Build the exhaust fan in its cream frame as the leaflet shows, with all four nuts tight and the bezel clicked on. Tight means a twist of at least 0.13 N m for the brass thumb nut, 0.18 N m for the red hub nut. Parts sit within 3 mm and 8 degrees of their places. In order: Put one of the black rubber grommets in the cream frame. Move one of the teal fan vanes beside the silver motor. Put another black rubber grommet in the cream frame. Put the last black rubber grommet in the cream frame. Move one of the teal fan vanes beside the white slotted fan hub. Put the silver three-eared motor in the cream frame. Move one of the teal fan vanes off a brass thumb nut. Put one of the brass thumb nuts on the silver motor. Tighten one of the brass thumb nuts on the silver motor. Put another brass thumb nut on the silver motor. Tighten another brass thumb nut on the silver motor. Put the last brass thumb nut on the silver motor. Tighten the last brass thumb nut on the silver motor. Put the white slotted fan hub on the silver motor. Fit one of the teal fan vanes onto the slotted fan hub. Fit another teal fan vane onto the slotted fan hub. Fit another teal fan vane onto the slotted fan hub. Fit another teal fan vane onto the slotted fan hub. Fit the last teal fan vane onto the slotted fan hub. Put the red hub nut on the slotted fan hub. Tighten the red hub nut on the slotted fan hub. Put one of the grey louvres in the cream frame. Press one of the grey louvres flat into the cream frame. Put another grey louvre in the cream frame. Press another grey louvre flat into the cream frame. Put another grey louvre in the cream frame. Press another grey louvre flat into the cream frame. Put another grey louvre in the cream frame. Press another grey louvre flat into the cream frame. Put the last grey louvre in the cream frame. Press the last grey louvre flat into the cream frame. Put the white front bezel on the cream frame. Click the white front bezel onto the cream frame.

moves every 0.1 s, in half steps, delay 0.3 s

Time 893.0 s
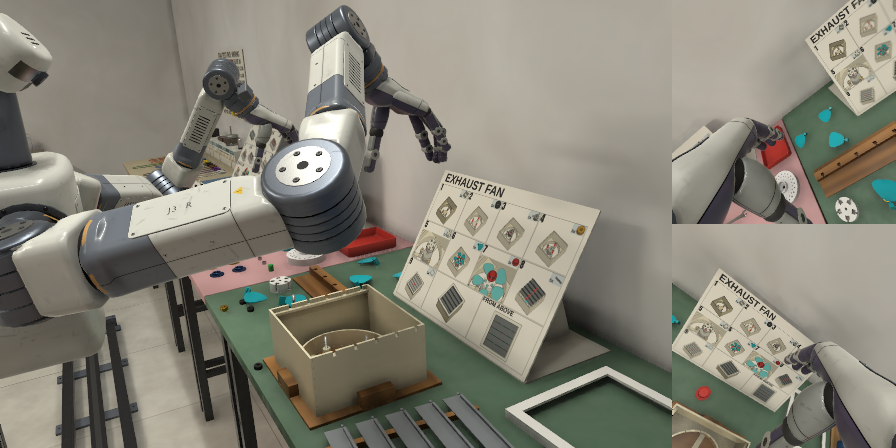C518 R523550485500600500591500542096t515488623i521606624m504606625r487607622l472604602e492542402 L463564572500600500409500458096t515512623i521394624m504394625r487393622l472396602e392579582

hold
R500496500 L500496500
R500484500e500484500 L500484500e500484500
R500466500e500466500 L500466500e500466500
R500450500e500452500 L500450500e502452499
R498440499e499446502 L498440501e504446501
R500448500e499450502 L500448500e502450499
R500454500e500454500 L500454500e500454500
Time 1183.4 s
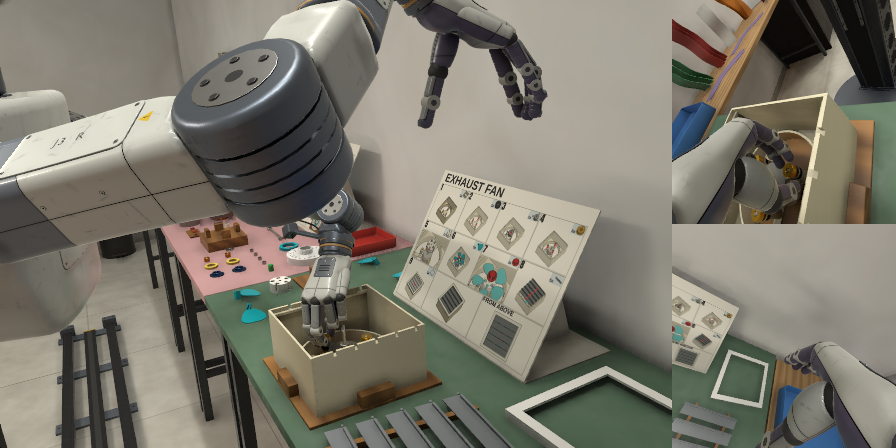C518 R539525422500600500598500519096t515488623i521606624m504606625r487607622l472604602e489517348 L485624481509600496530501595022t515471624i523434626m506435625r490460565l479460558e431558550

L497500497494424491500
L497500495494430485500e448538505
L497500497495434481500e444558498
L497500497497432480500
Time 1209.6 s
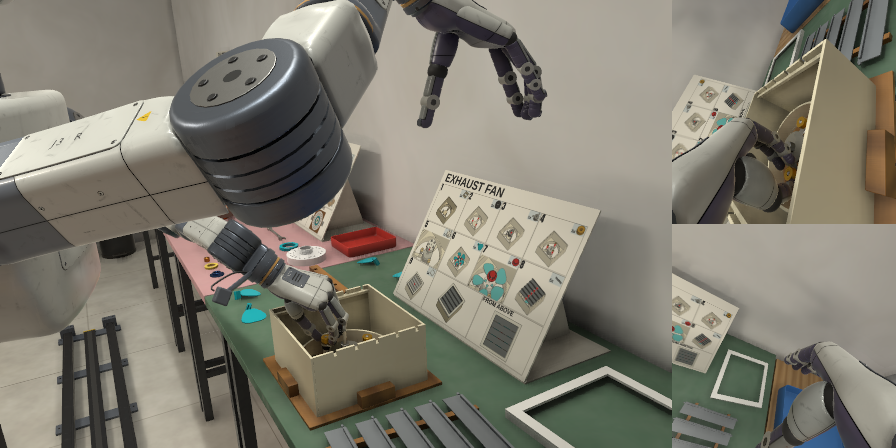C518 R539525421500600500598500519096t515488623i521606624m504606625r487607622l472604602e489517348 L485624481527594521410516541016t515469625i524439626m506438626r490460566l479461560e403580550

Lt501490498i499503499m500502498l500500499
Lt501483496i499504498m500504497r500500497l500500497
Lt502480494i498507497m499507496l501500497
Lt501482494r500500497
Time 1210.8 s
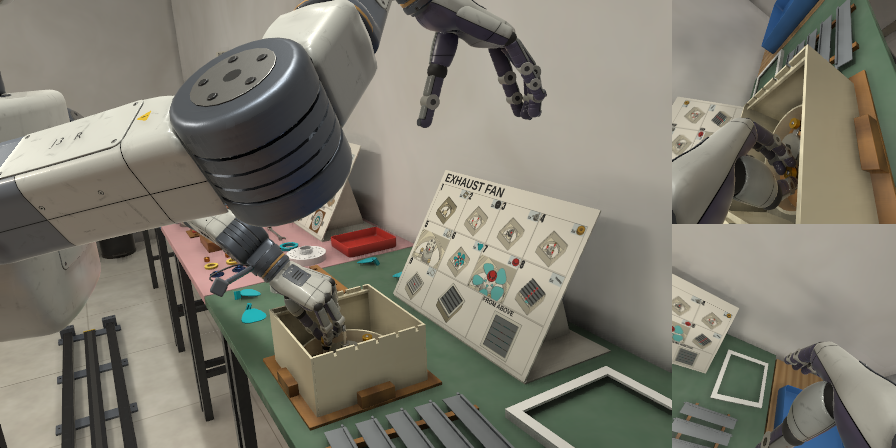C518 R539525422500600500598500519096t515488623i521606624m504606625r487607622l472604602e489517348 L485624481527595515423512562008t515466624i524443626m506444624r491460559l479460554e404572555

L503500503507576513500t500483494m500503499r500499499l500499498
L503502503505582513500
L505502503500590516500
L507500502496596517500t499484494i498510496r500499499
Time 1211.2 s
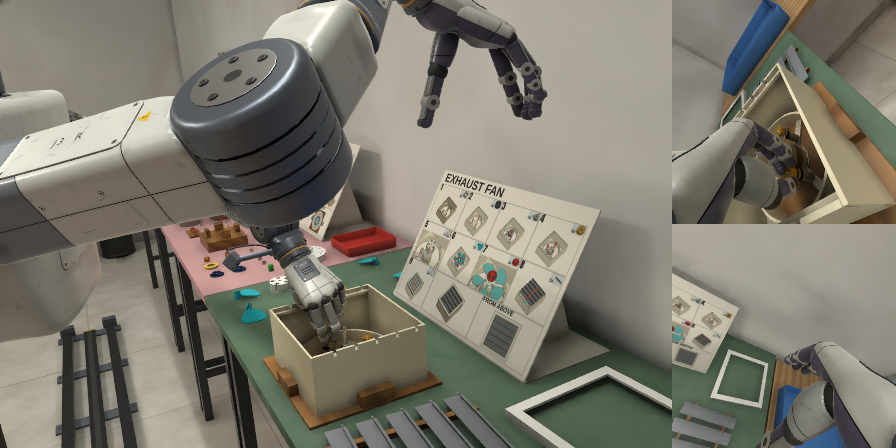C518 R539525421500600500598500519096t515488623i521606624m504606625r487607622l472604602e489517348 L485624481521598506458503591009t516467625i523443626m506444624r490459558l478459552e411560558

L506500500496608517500
L506502500502616516500
L506500498505622511500
L503500497503626505500e599494419
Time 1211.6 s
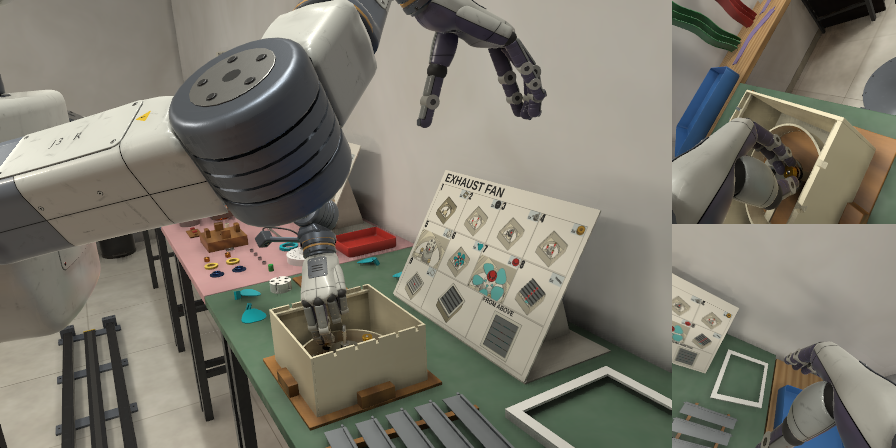C518 R539525421500600500598500519096t515488623i521606624m504606625r487607622l472604602e489517348 L485624481513599497515501599009t516466624i524442626m506444624r490458557l478459551e423559554

L501500498502626499500
L501500498500628494500
L499500498496626486500e551476452
L500500500491624482500e535456476
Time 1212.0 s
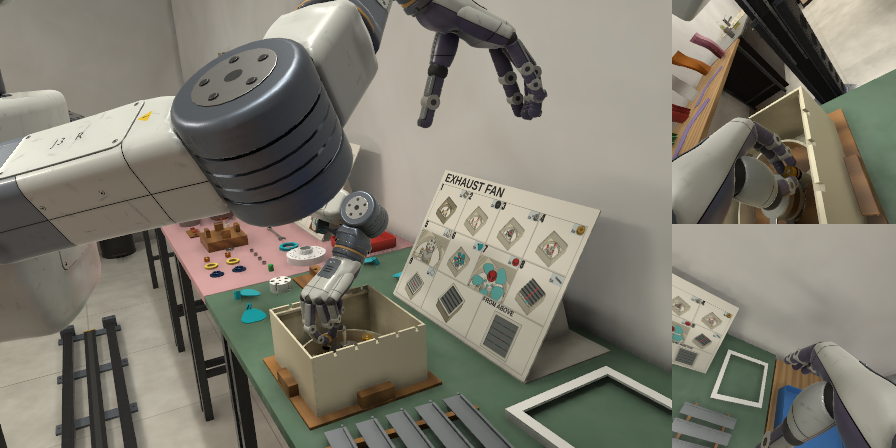C518 R539525422500600500598500519096t515488623i521606624m504606625r487607622l472604602e489517348 L485624481501600492581504558009t515466624i524442626m506443624r490458556l478458551e442561540

L500498500493588487500
L500498500497542495500
L501500498
hold
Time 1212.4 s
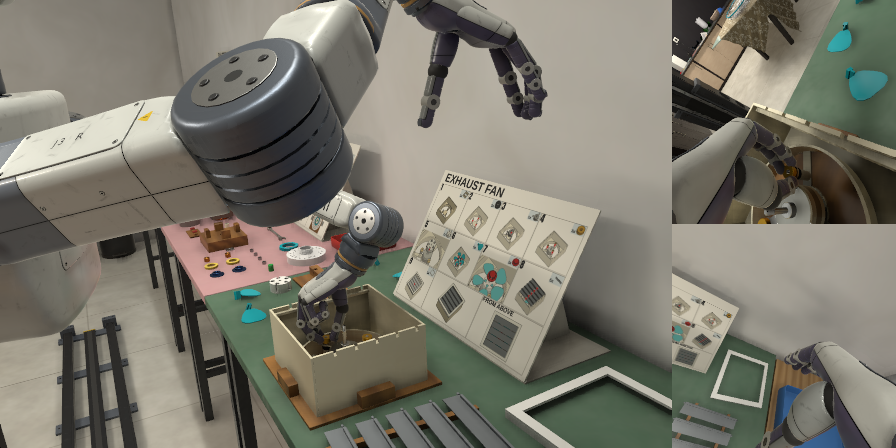C518 R539525422500600500598500519096t515488623i521606624m504606625r487607622l472604602e489517349 L485624481501599488598496479009t515466624i524442626m506443624r490458556l478458551e452556531

hold
L499502498502492499500t500491497i499507497m500503499
L499502498505478503500t500499500i500501500m500501500
L501502498508444508500t500502500i500498500m500498500e498506501
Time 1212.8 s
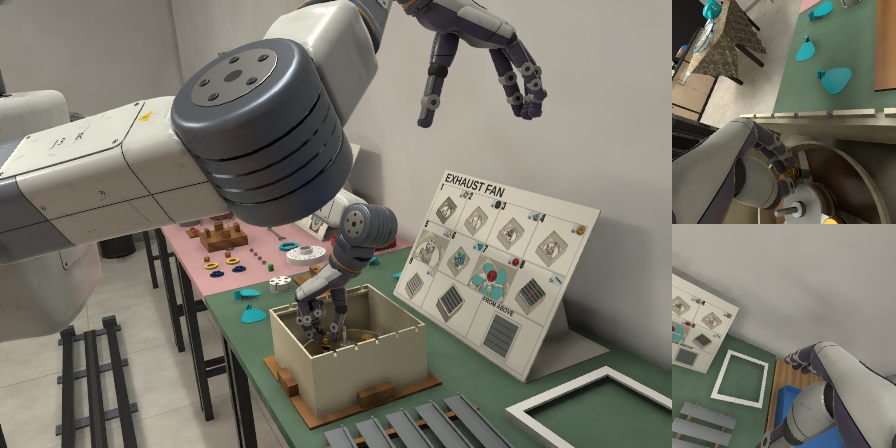C518 R539525422500600500598500519096t515488623i521606624m504606625r487607622l472604602e489517348 L486624481501599486592493461008t514465624i524442626m506442625r490458556l478458551e453554530

L501500496510412514500t500503500i500496500m500496500
L501500498508392514500t500505500i500493500m500494500r500501501l500501501
L500500500503386512500t501505500i499494499m500495500r500503503e458516544
L499500502500386506500t501503500i499496499r500501506l500501504
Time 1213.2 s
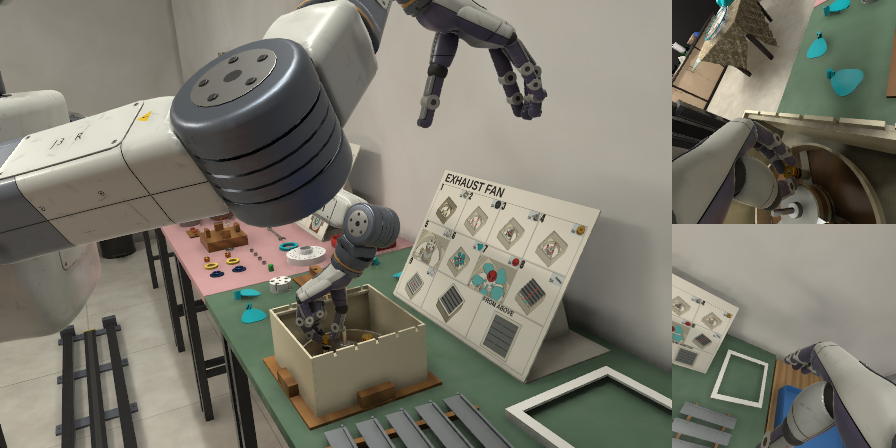C518 R539525422500600500598500519096t515488623i521606624m504606625r487607622l472604602e489517348 L486624481501599489597496477011t514467624i524441626m506441625r490458556l478458551e453555530

L497500503498388501500i500500499r500501505
L497500503497388497500i500501500l501501506e412502576
L496500501496386493500r500500502
L496500501498388484500r500500502l501501504
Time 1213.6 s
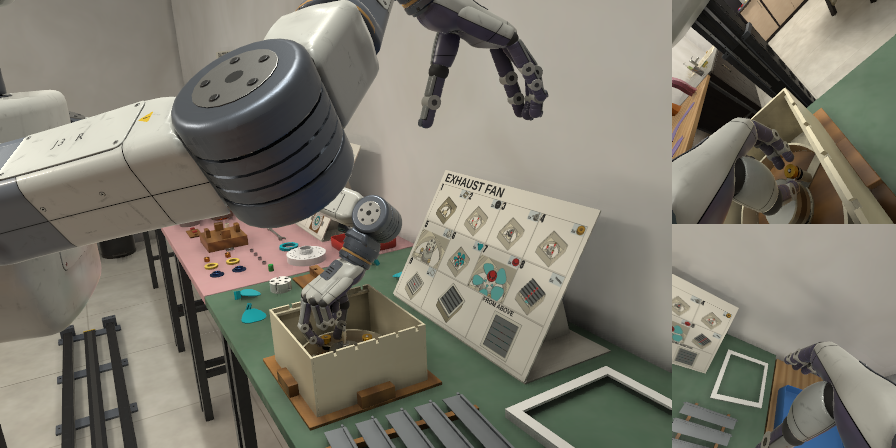C518 R539525421500600500598500519096t515488623i521606624m504606625r487607622l472604602e489517348 L486624481499600493587504549022t515472624i523434625m506435625r490460559l478460552e446558537

L496500499501392479500r500500502l500500502
L493498498501402481500r500500502
L495498495496412486500r500500502
L497498495495420489500e447504520
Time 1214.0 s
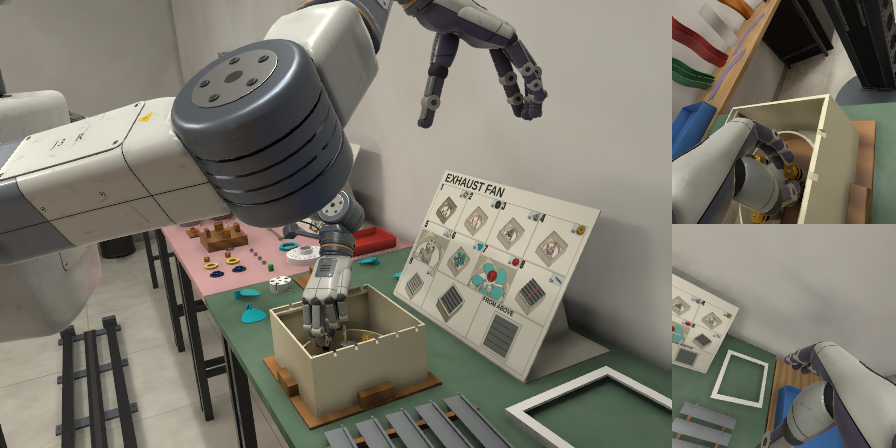C518 R539525422500600500598500519096t515488623i521606624m504606625r487607622l472604602e489517348 L486624481508600496529502596022t515472624i524435625m506435625r490460563l479461558e428558551

L497500495494426485500
L495502495495432483500e444552500
L495500495494434479500
L497502497497426480500
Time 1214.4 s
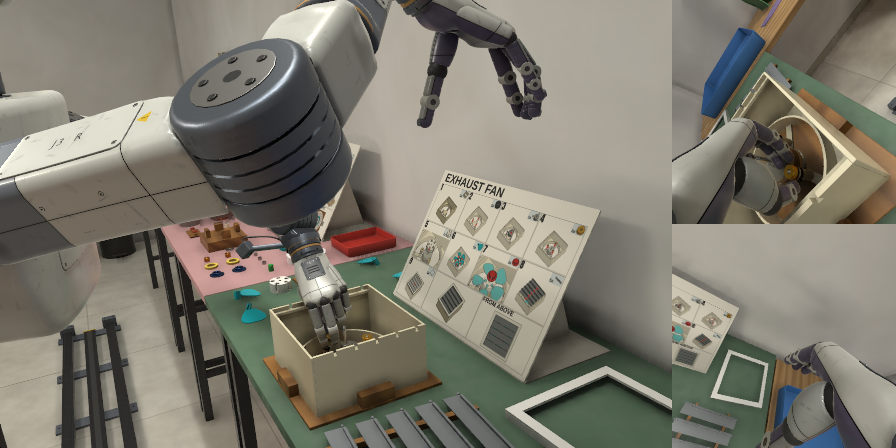C518 R539525421500600500598500519096t515488623i521606624m504606625r487607622l472604602e489517348 L485624481518598504468502595022t515472624i524435625m506435625r490460566l478461559e415556558

L503500497499414482500
L506498498500422485500m500498501
L509498504500450492500
Lm499497501
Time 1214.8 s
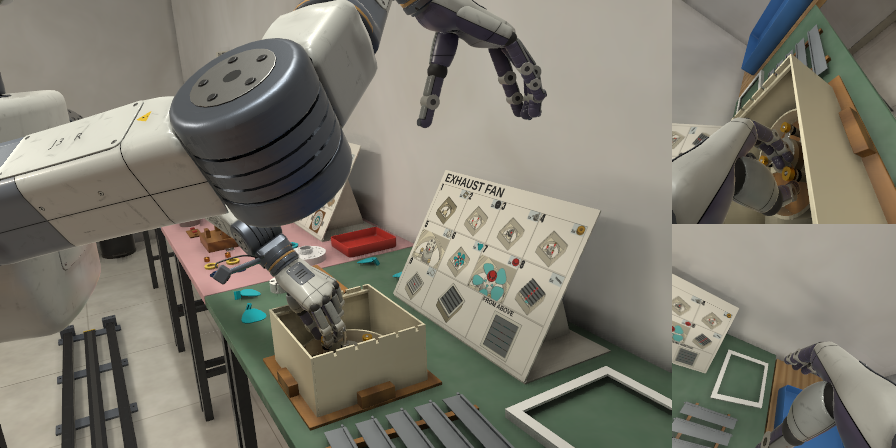C518 R539525422500600500598500519096t515488623i521606624m504606625r487607622l472604602e489517348 L484625481526596512430510570022t515472624i524435625m506436625r490460566l479461559e406567557

Lm499495501
Lm500495501
Lt500496500i500504500m500503500
Lm500505500
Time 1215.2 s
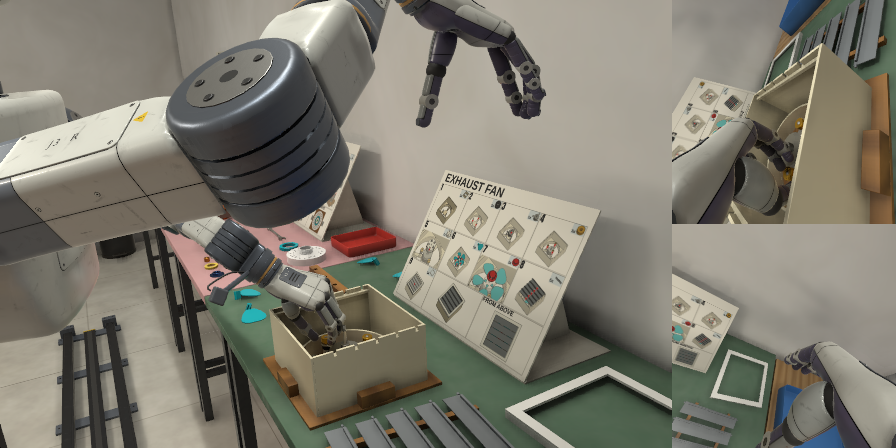C518 R539525421500600500598500519096t515488623i521606624m504606625r487607622l472604602e489517348 L484624481527594520410517541021t515472624i523435625m506438625r490460566l479461559e404579551

Lt500496500i500504500m500505500
Lt500501500i500504500m500505500
Li500504500m500505500
Li500505500m500506500
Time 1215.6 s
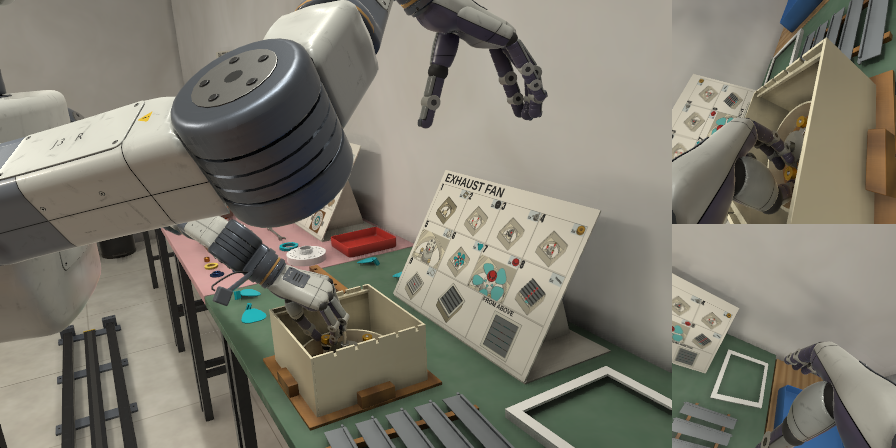C518 R539525421500600500598500519096t515488623i521606624m504606625r487607622l472604602e489517348 L485624481526594521410516541017t515470624i524438625m506438625r490460566l479461559e405579551

Li500505500m500500499
Li500505500
L498500501500502500500t501496499i500502499m500504498
L498500501501520502500t501489498i499504498m500508498r500499498l500500498
